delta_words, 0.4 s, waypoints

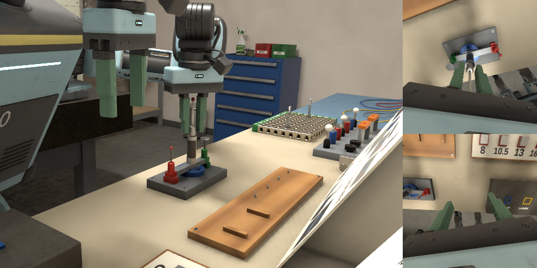R -104 98 513, 0 100 0, -31 0 -95, 70. L -12 189 751, 0 100 0, -90 0 -44, 22. Camera 310, 1 26 96, 100 -4 0

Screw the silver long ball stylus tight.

L right 0 ccw 41
